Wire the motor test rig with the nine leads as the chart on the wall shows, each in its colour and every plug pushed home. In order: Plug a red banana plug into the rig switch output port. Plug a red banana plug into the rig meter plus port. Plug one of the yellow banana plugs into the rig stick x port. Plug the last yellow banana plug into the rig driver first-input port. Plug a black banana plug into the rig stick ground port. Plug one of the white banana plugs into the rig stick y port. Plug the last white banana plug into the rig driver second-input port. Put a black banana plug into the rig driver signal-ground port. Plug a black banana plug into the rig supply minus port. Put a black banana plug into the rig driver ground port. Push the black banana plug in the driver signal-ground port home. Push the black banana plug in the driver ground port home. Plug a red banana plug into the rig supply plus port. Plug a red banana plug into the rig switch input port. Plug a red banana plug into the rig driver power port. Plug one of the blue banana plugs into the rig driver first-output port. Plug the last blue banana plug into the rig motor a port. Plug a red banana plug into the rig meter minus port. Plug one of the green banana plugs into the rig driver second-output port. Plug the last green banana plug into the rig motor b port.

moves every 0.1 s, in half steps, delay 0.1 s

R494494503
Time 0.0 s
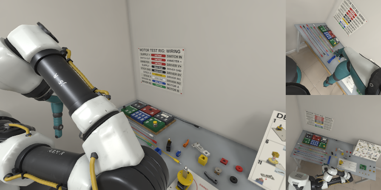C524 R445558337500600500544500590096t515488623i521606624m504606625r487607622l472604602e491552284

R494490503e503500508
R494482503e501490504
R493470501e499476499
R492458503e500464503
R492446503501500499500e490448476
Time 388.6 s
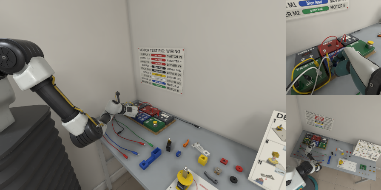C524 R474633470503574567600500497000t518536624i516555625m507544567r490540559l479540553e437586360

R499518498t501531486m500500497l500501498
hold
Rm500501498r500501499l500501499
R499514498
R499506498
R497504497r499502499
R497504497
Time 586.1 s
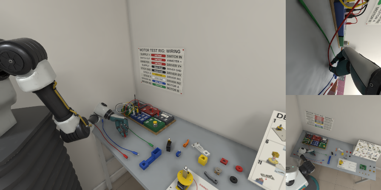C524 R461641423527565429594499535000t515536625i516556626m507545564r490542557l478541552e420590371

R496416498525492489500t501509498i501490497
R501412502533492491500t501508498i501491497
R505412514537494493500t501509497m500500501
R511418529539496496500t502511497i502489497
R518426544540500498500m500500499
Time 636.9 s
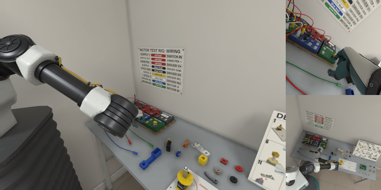C524 R485624421527596510575473561017t516524624i515569625m506544574r490540566l478539559e477551332

R481504437467484482500
R480504435467484485500
R481504437467484485500
R481504434467484485500
R481506434466484488500
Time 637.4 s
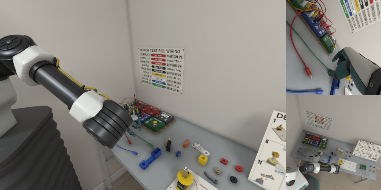C524 R482625404540591489562482577017t516524624i515569625m506544574r490540566l478539559e473551323

R481510430466486490500
R481514430467488492500
R483524443476492498500
R489530461487496502500
R494524482
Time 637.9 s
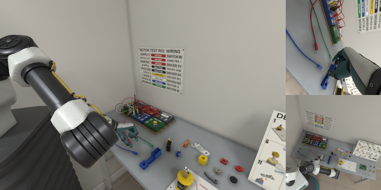C524 R478629388547584472553498585017t516524624i515569625m506544574r490540566l478539559e465552312

hold
R497498502498500501500
hold
hold
R498498501
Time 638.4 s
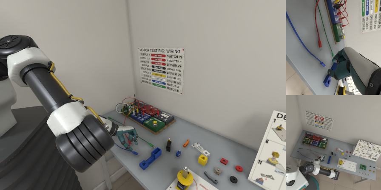C524 R478631386546584471553501585017t516524624i515569625m506544574r490540566l478539559e463553311

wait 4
R498498504
hold
hold
hold
R497518502494498485500t499504500i500497500
R495536504486498471500
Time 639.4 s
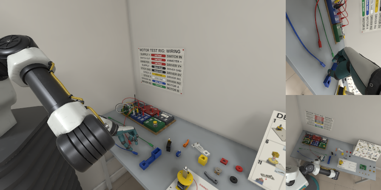C524 R478632386547584471553501585017t516524624i515569625m506544574r490540566l478539559e463553311

R491548502480496465500
R491542502481496467500t500503500i500497500
R494536502487496479500t500503500
R497526502t500503500i500497500
R498518501499500498500t500503500i500497500
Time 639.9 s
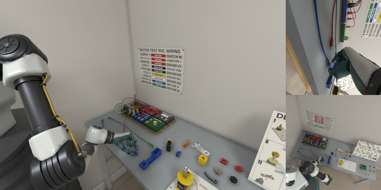C524 R478641386565566462550500586010t515530624i515565625m506544574r490540566l478539559e442572312

R498512501t500503500i500497500
Rt501503500i501497500
Rt501504500i500496500
R498502501t501504500
R500498500t501504500i501495500
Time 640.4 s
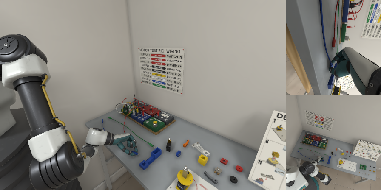C524 R478643386566565462551499586004t514534624i515563626m506544574r490540566l478539559e440574313

R499498498t501504500i501494500
Rt501504500i501494500
Rt500499500i500496499
Rt501503499i501493498r500500499
Rt501507498i502491497m500500497r500500497l501501497
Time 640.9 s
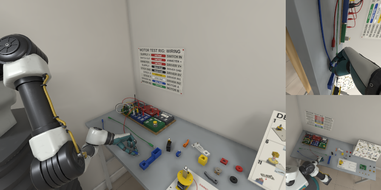C524 R478642386566565462550499586001t515536625i515560626m506544574r490540566l478539559e440573313

hold
R499498498t501509497i502491497m500500497r500500497
R497478500500500497500i502490497m500500497r500500497l501500498
R497450500502500493500m500500497l501500498
R497416502509502486500t500506499i500493498m500500497r500500497l500500498
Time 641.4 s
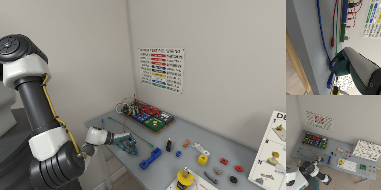C524 R478640386566565462550499586000t515537624i516559626m507544570r490540562l479540556e441573312

R494394505515504479500t500504499i500495499m500500497r500501498l500501498
R491382512518506474500
R490378517518506474500t501506498i501494498r500502500
R489380525521506475500t501507498i501493498r500501500
R488380531524506475500t501508498r500501499
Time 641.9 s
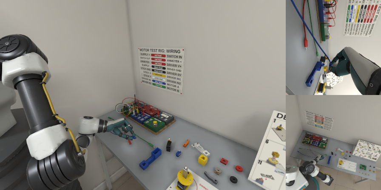C524 R477614388575557468551479583000t515537624i516558626m507544566r490541560l479541553e444569309

R487384537524506475500t501509497i501492497m500500499
R487384537525506477500t501509497i501491497m500500498r500501498l500501499
R486384538525504477500m500501498r500501498l500501498
R486384538525504477500m500501498
R486384538528504477500r500501498
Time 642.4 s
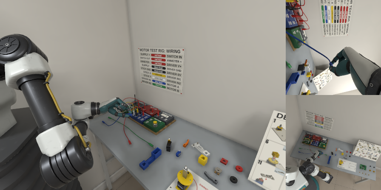C524 R475586397584548476548453574000t515537624i516558626m507545564r490542557l478542552e446571314

R487384537528502477500
R487386537528502477500
R486386535528502477500t501507498i501492498m500500499
R486386532528502477500i501493498
R489384528528502477500t501506498i501494498m500499501r500499501l500500501
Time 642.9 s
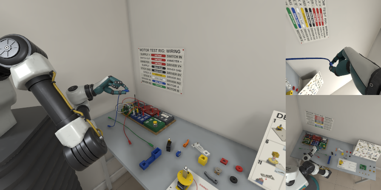C524 R473558405592536484539429558000t515537624i516559626m507545563r490543556l478542551e451575328

R489382523528502477500t501504499i501495499m500499503r500499502l500499502
R489384515529502479500r500499503
R492430509527500490500m500499503l501499502
R494492505526498505500r500499502
R494546505523496521500
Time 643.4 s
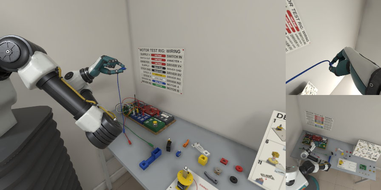C524 R472535409596527490529413539000t515536625i516558626m507544567r490542559l478540554e460574346

R492568506521492529500
R487574512519490533500
R483572520519488533500
R476566532522488533500
R474560536522488533500
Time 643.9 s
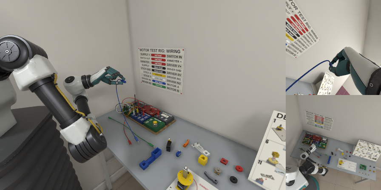C524 R469553413587550503548416526000t515536625i516558626m507543567r490541560l479540554e447581340

R479540528515490524500
hold
R495500504
hold
hold
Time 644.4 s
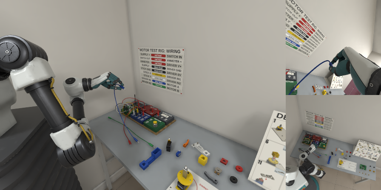C524 R466560417579560513557421522000t515536625i516558626m507543567r490541560l479540554e437586339

R495500504502500503500
R486518518509496513500
R475540533517492523500
R470554544521488529500
R471560549524488532500
